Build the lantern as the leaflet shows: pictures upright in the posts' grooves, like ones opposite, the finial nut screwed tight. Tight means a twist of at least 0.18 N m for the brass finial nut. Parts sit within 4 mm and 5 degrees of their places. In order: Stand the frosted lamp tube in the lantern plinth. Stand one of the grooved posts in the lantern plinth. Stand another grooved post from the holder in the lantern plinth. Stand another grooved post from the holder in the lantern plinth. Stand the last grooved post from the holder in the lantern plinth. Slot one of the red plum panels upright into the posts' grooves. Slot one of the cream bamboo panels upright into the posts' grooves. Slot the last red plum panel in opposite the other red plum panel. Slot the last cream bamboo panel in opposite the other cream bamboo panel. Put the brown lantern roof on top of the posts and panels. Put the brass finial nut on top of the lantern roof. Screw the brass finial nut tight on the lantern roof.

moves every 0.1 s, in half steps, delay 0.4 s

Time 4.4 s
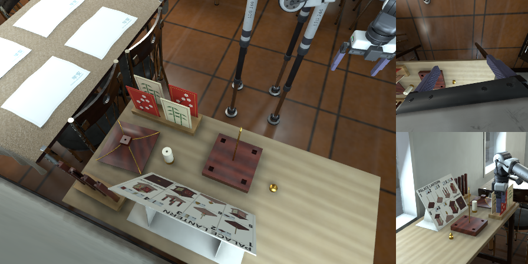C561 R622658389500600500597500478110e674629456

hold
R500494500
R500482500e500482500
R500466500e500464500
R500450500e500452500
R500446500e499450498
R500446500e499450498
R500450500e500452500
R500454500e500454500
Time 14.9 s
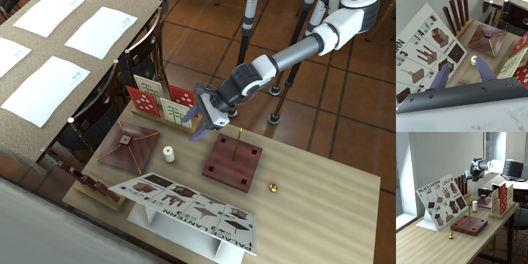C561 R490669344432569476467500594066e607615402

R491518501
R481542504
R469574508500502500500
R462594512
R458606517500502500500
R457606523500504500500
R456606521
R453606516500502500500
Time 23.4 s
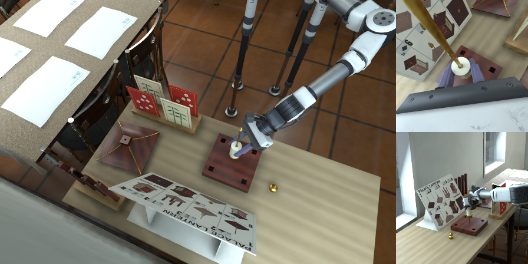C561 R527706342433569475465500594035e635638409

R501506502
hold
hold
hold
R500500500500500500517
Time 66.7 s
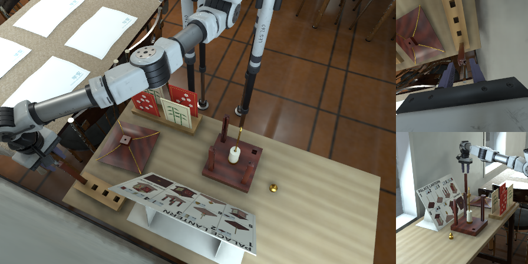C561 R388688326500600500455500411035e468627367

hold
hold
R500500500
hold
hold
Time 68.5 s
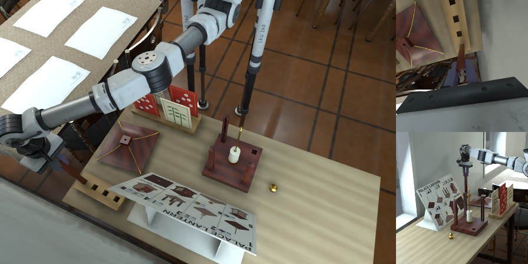C561 R388687326500600500455500411017e469628367

R598478514
R612478516
R619478519502498499500
R618478522
R617478523
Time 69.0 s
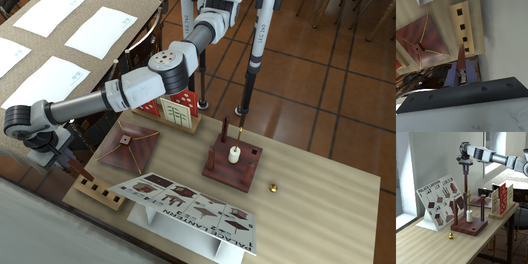C561 R405682328500600499455499411017e487621358

R617478520
R620478520e621480508
R618476522503498500500
R615474521
R612472523
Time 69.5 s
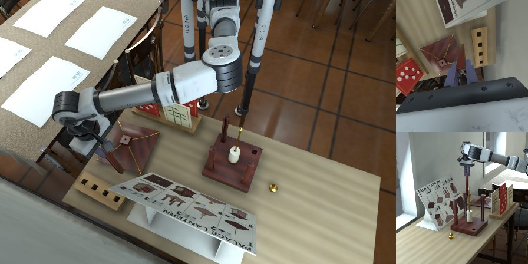C561 R432677333500600499456499410017e520612354

R611472525
R612470523
R614470522502498499500
R613470525
R612470526e596494567
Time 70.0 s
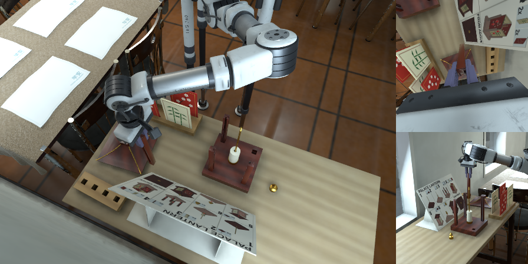C561 R461671339499600500457500410017e549607361

R610468527e593500572
R610468527
R611470525
R611474522500498500500
R612480519
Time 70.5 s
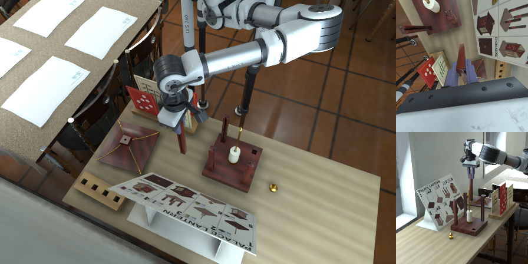C561 R493663346500600500457500410017e575604378

R616490518e568526592
R617504513
R617518505
R610536500500498497500
R600552500
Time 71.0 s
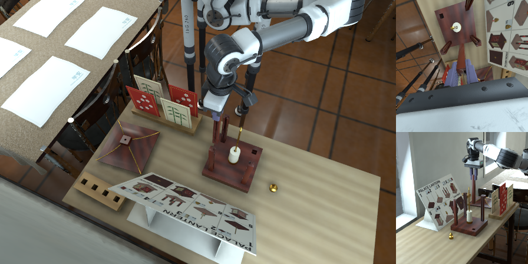C561 R522658352499600500458499409017e594606401

R584568497
R564578496
R542578497e516552523
R523566501e510540515
R508548501
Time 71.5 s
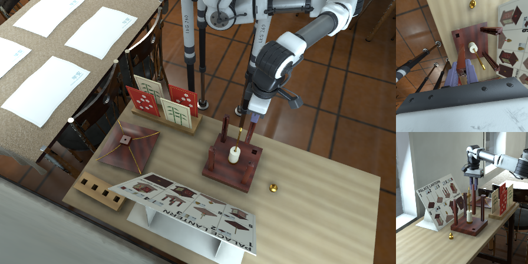C561 R547670352500600500459500409017e605617419

R503526500
R500512500
hold
hold
hold
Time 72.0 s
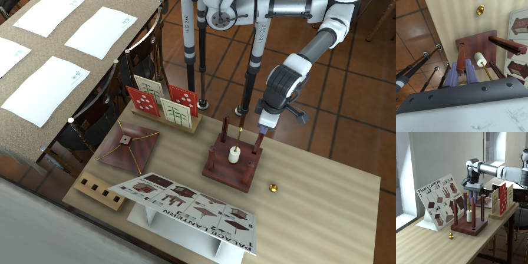C561 R551683351500600500459500409017e607625423

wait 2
R500502500
R500506500
R500510500
R500512500
R500514500
R500512500
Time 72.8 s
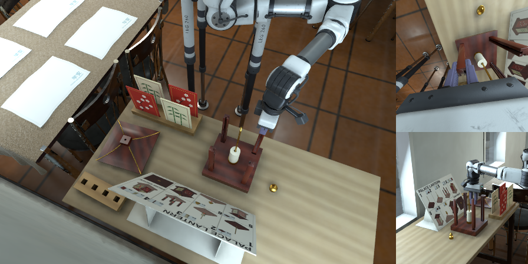C561 R551684352500600500459500409017e607626423

R500512500
R500512500500498500500
R500512500
R500510500500500500500
R500510500
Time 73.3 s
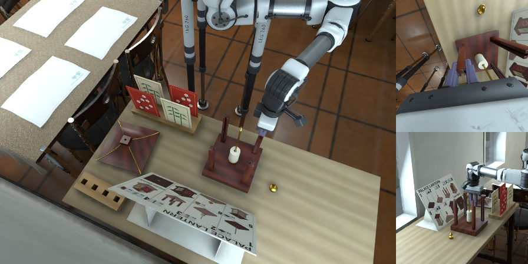C561 R551687352500600500459500409017e607627423

R500510500
R498508501
R498504501
hold
hold
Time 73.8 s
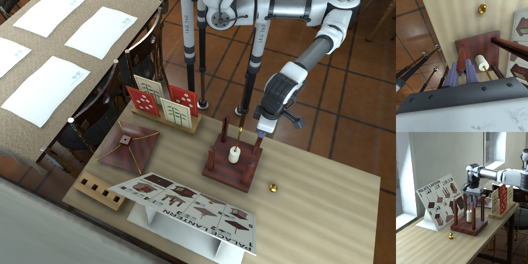C561 R551690352500600500459500409017e607628423

R500502500500500500518
hold
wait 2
R500500500
hold
hold
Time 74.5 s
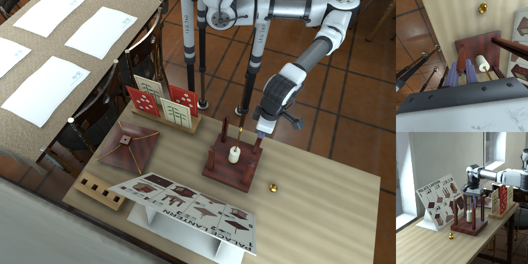C561 R551691352500600500459500409027e607629422

hold
R500474500
R500446500
R501418502
R500402503
R500394503e493454505
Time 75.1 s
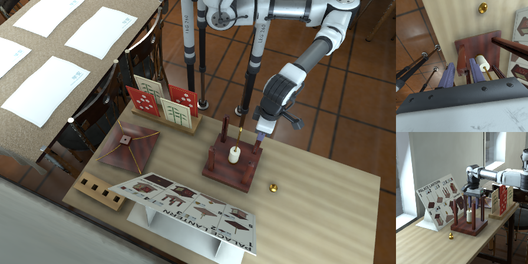C561 R551689352500600500459500409035e607628423

R498398501e492460499
R500420500e492466499
R500446500
R502470499
R500484497
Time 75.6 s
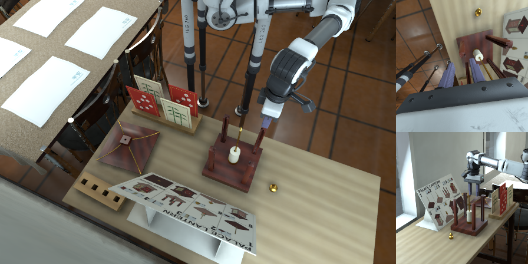C561 R551665352500600500459500409035e606617424

hold
hold
hold
B497503500
B488510500
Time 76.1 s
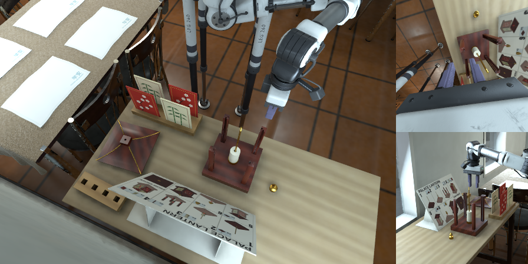C561 R551657352500600500459500409035e605613423

R503500500 B477520500
B467528500
B462532500
B464531499
B471525499
B483515500
